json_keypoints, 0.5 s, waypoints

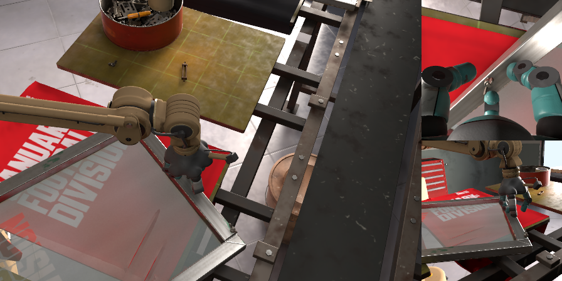R 778 -324 54, 10 -5 -99, -89 -45 -6, 44, tips 0 -33 120, 28 16 120, -28 16 119. Camera 542 -850 1001, 27 52 -81, 92 -39 6
{"arm": {"points": [766.5, -318.5, 173.1, 806.8, -309.5, 55.9, 749.4, -338.8, 51.7], "thumb": [0.0, -32.7, 119.5], "index": [28.2, 16.3, 119.8], "middle": [-28.3, 16.3, 119.4]}}

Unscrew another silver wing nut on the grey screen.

{"arm": {"points": [765.8, -316.0, 172.8, 793.9, -313.4, 54.7, 760.7, -330.1, 52.3], "thumb": [0.0, -20.3, 119.6], "index": [16.9, 10.0, 121.0], "middle": [-15.7, 8.8, 122.1]}}
